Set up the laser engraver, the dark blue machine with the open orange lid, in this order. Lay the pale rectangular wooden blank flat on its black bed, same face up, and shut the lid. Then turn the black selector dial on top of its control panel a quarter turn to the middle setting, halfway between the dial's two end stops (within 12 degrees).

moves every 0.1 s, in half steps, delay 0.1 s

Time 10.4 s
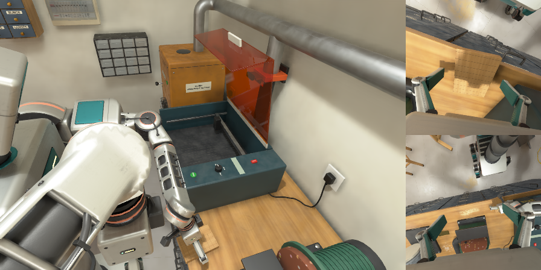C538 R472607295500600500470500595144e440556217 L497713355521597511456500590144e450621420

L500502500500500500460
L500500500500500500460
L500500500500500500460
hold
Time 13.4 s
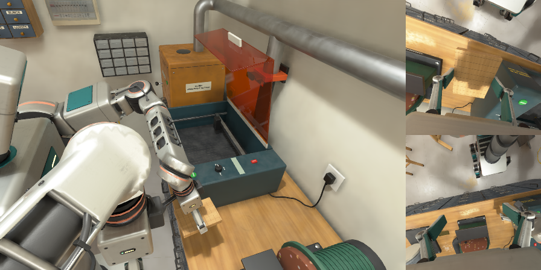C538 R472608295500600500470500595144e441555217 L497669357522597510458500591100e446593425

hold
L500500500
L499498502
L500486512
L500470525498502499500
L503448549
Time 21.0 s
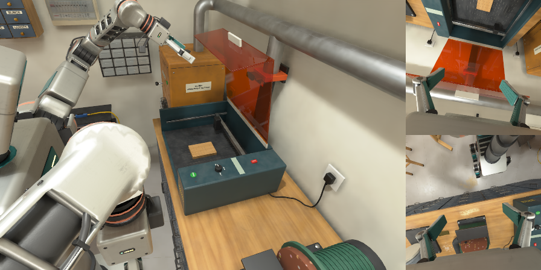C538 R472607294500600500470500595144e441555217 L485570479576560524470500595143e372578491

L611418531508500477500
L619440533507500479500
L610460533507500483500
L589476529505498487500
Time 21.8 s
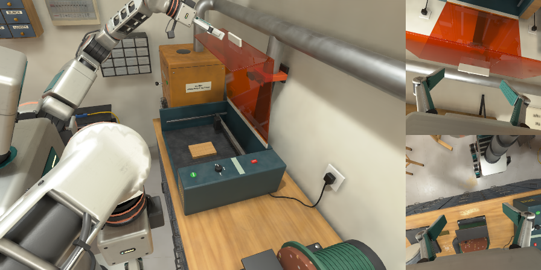C538 R472607294500600500470500595144e441555217 L512551487585545527470500595143e390571482

hold
hold
L515506506
L529512514e513496493
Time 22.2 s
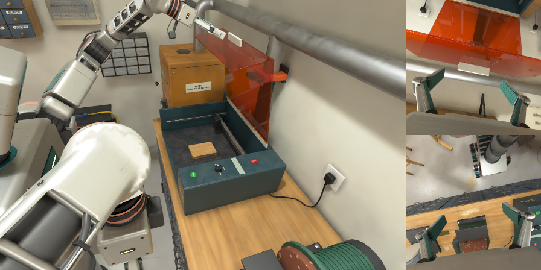C538 R472607294500600500470500595144e441555217 L513551487585544527469500595143e390572483

L553522524e527492485
L570528531e533488477
L574532532e540492474
L569534529e539494476
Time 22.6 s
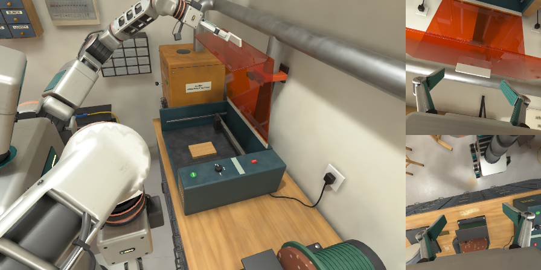C538 R472607295500600500470500595144e441555217 L519554490585545527469500595143e393571481

L555530524501498498500e532496479
L543524517e524494481
L528514511
hold
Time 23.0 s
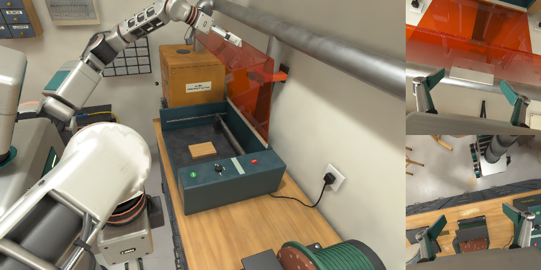C538 R472608295500600500470500595144e441555217 L529559494585545528469500595143e399570477

hold
L502502501500500500460
L500502500500500500460
L500502500500500500460
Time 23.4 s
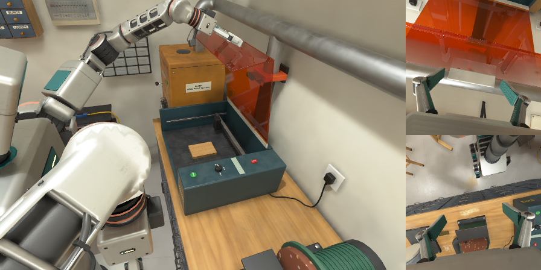C538 R472607294500600500470500595144e441555217 L530560495585544528469500595143e400569476

L500500500500500500460
L499500502500500500460
L500500504500500500490
L500500504500500500490
L500500504500500500490
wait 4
L484504500499500502500
L465510492500500504500
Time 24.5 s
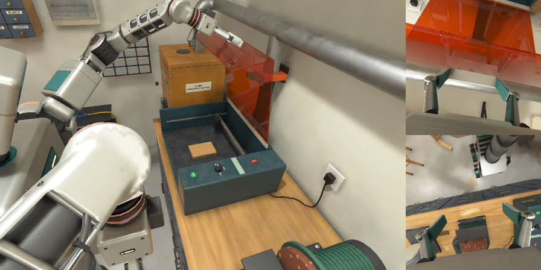C538 R472607294500600500470500595144e441555217 L531560494585544528469500595120e400570476

L434520482498500508500
L408530472496500511500
L388542463497500514500
L378552460496498516500
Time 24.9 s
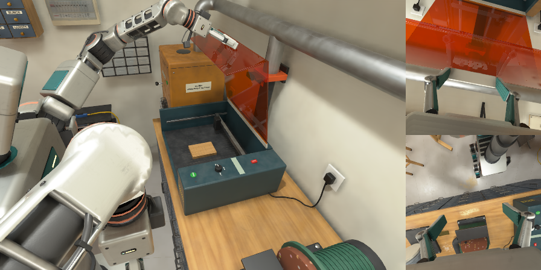C538 R472608294500600500470500595144e441555217 L524562492585546527470500595120e393570480

L374564460495498518500
L375572461497496519500
L379582463494496519500
L385590464494498519500
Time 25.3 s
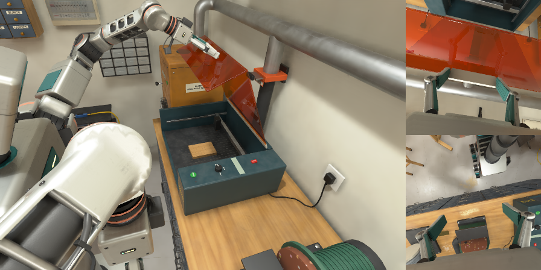C538 R472607294500600500470500595144e441555217 L505571486581552526470500595120e378573487

L390598467492500518500
L396604470492500518500
L400608470494500519500
L404610472494500519500
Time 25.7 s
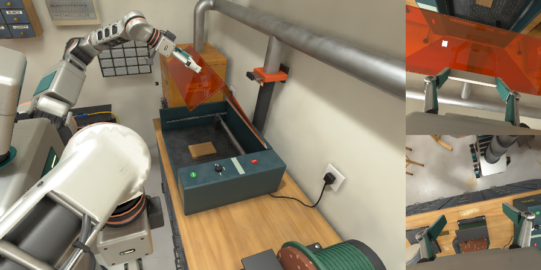C538 R472607294500600500470500595144e441555217 L487584480577559525469500595120e365579492

L410618473494498519500e444550519
L418622475494498519500e450550516
L426630477494498519500
L433636481494498519500
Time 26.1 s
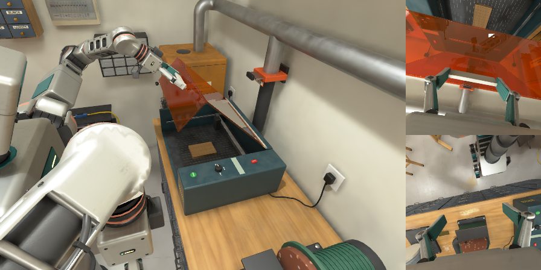C538 R472607294500600500470500595144e441555217 L473601476572566523470500595120e356588496

L440640481494498519500
L446644482495498518500
L455648482495498518500
L465650485495498518500
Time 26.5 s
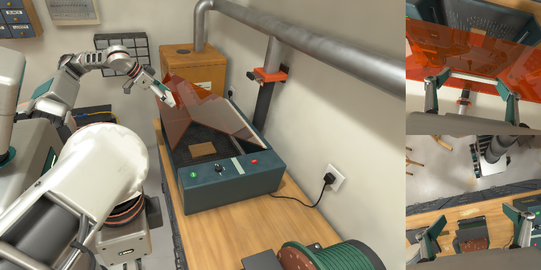C538 R472607294500600500470500595144e441555217 L462621472566573520470500595120e349598499

L472650489495498518500
L479646493495498518500
L482646495497498519500
L488646498498498517500
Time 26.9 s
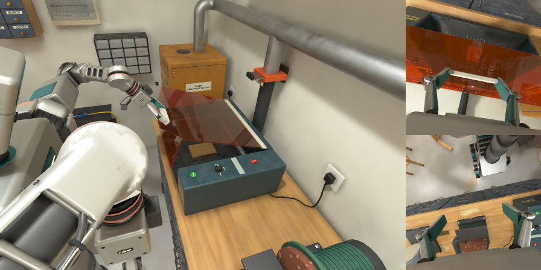C538 R471607294500600500470500595144e441555217 L455643470559578518470501595120e345608500

L495638502498498517500
L499628506499498515500
L505606507499498513500
L507586508499498513500
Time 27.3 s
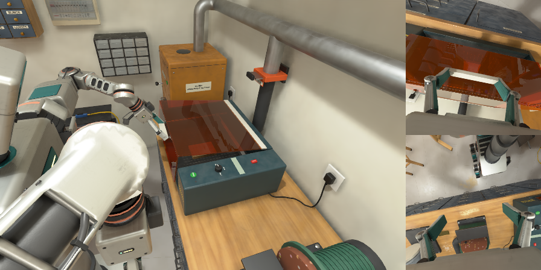C538 R472607294500600500470500595144e441555217 L453665469553583516470501595120e344613500

L507564508
L507548508501498507500
L507530508
L505518507502498505500
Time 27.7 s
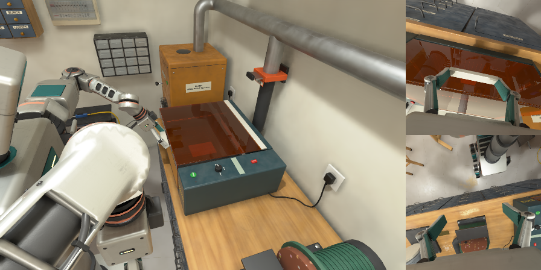C538 R472607294500600500470500595144e441555217 L453677469550585515469501595120e347613500

hold
hold
hold
L505508507503498504524
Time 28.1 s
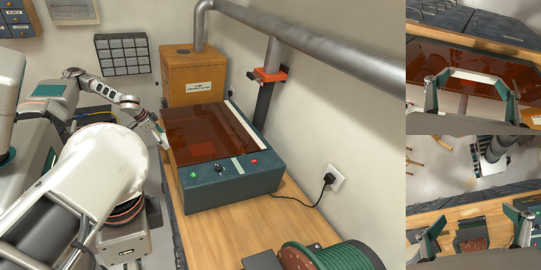C538 R472607294500600500470500595144e441555217 L453678469549586515470501595120e348613500

hold
hold
hold
hold
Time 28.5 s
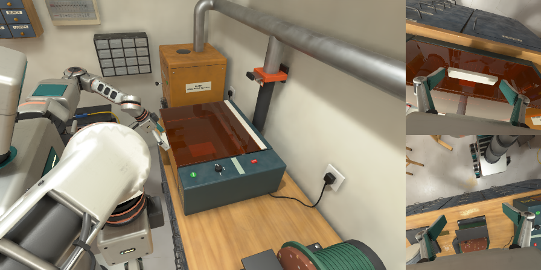C538 R472608295500600500470500595144e441555217 L454679470548587515469500595144e349612500

hold
L495494497
L485480494499500502500
L475454484496498503500
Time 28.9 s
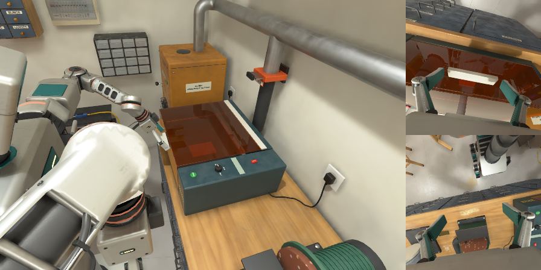C538 R472607295500600500470500595144e441555217 L454679470547587516469500595144e349612501

L467426477493492505500
L480404466485478506492
L506392455476460507500
L539392446468444508483
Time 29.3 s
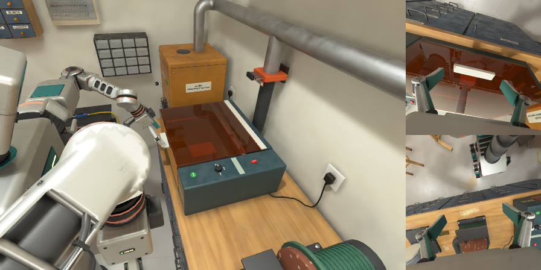C538 R472607295500600500470500595144e441555217 L450669467546588515465502594144e347611500

L567396436465434510500
L586414426464428512491
L601438416464426512500
L609464409466426511491
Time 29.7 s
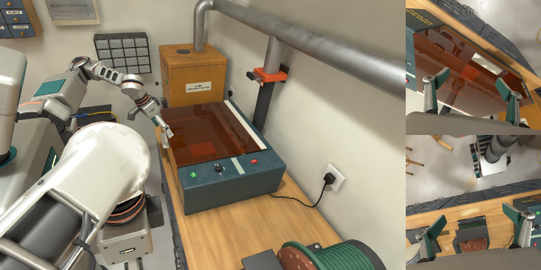C538 R472607295500600500470500595144e441555217 L457653459537592512437515576118e364597499

L616484409471428511500e669442438
L622494412473430512491
L624498415474430513500
L626500416477430513491
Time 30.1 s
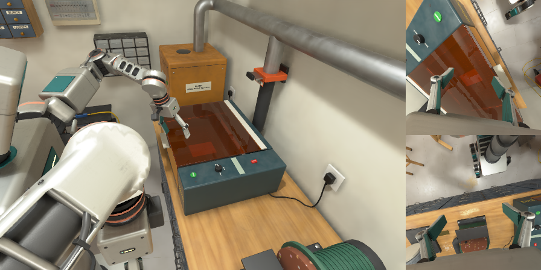C538 R472607295500600500470500595144e441555217 L474649445525596509412519543100e391587490

L628502413479428514500
L628502408482428513491
L627500406483428514500
L623498408485430515492
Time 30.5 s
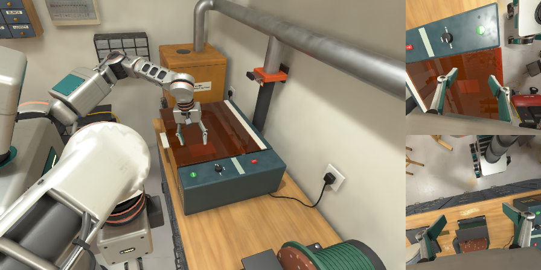C538 R472607295500600500470500595144e441555217 L494649431514599505401514504082e415585475

L614498412488432514500
L599498424491440513497
L581500440494450511500
L556500460496466507500
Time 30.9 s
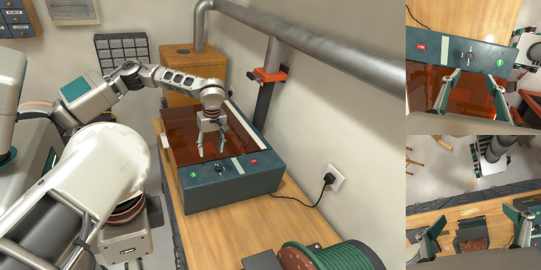C538 R472607295500600500470500595144e441555217 L512648417503600501406503467071e434587453

L532500479499480502500
hold
hold
hold
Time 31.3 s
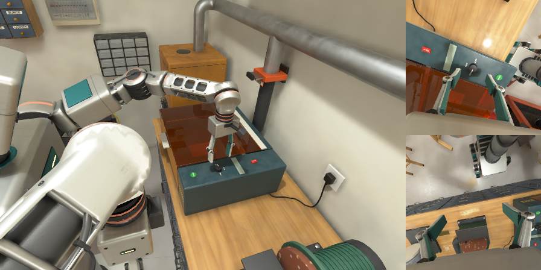C538 R472607294500600500470500595144e441555217 L519648412500600500412500453071e440589441

hold
hold
hold
L501500503
L501500503
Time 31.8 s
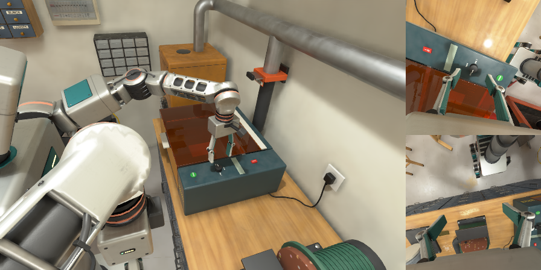C538 R472607294500600500470500595144e441555217 L519648412500600500412500453071e440589441

hold
L501500503
hold
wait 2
L498514499500500500495
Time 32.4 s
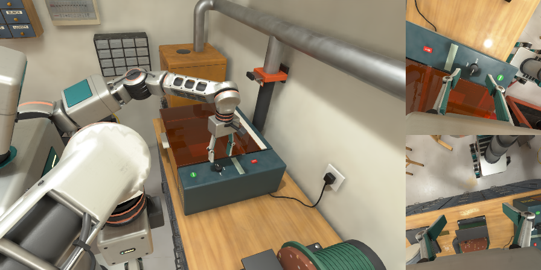C538 R472607295500600500470500595144e441555217 L519648412500600500412500453071e440589441

L496528500500500500492
L493548501
L492560502
L495564502
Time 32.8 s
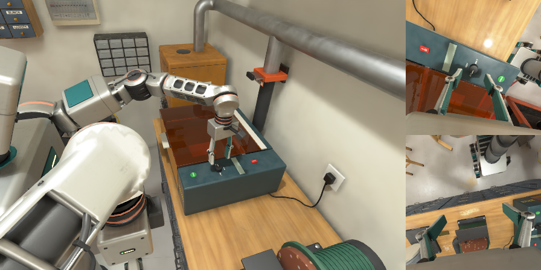C538 R472607294500600500470500595144e441555217 L518653412500600500412500453063e440590443

L496562500
L500552500
L503544499
L503530499
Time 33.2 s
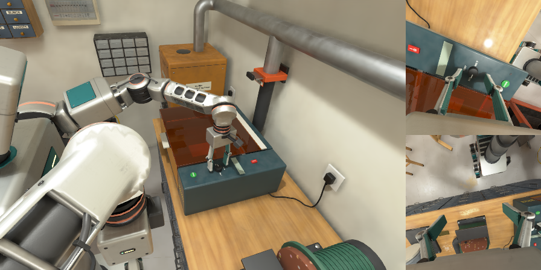C538 R472607294500600500470500595144e441555217 L518662412500600500412500453063e440595446

hold
hold
L500502500500500500460
L500500500500500500460
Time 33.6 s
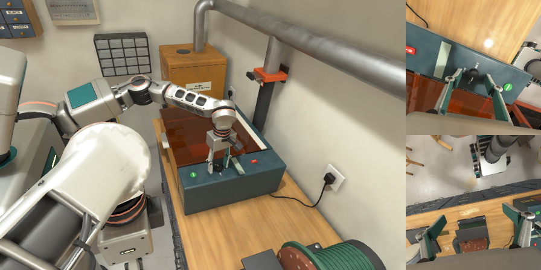C538 R472607294500600500470500595144e441555217 L518665412500600500412500453063e441597446

L500500500500500500460
L500500500500500500460
L500500500500500500466
hold
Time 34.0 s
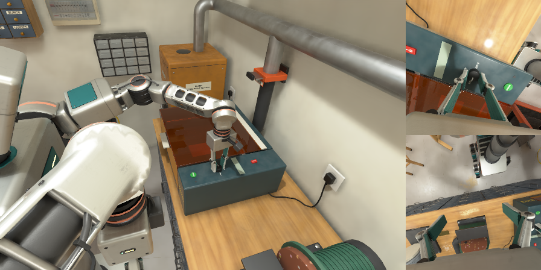C538 R472607295500600500470500595144e441555217 L518665412501600500412501453031e441597446

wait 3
L498500499499518502500
L498500499499538502500
L498500499499568502500
L498500499499590502500
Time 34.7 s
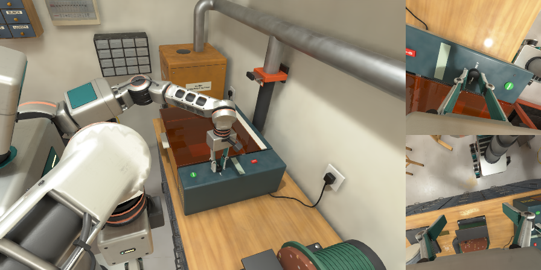C538 R472607295500600500470500595144e441555217 L518665412500600500409500459031e441597446

L496500498500612500500
L496500498502624501500
L494500499502630501500
L494500499502630501500
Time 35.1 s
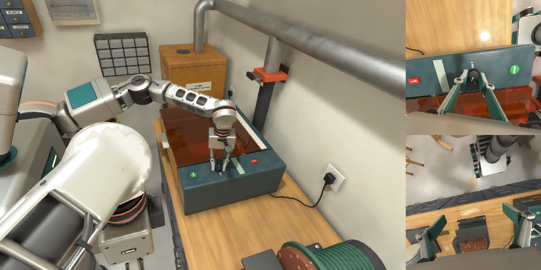C538 R472608295500600500470500595144e441555217 L519665412500600500401500511031e441596445

L491500500499622502500
L491500500499610502500
L490500501499590502500
L489500503501568503500
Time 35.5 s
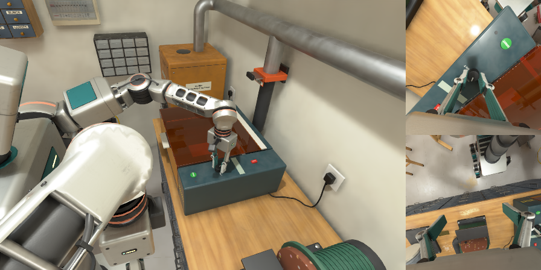C538 R472608294500600500470500595144e441555217 L519665412501600500428501569031e440595445

L487500502501544503500
hold
hold
hold
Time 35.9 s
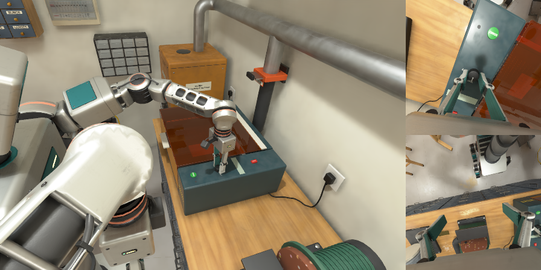C538 R472608294500600500470500595144e441555217 L519665412502600500452501588031e440594445

L486500504500500504500
hold
hold
L486500504500498504534
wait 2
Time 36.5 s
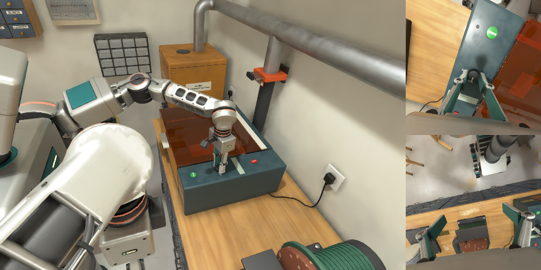C538 R473608294500600500470500595144e441555217 L519665412502600500453501588031e440594445

hold
hold
L503502499
L500498500
